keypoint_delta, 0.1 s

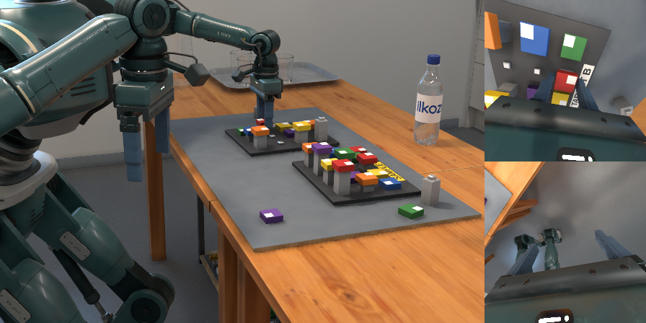R -135 335 907, 0 100 0, -21 0 -98, 110. L 60 517 1687, 0 100 0, -33 0 95, 43. Base. Camera 1308, 0 35 94, 100 0 0

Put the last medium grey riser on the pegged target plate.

R500500500 L500489500500500500500500500 B500500500
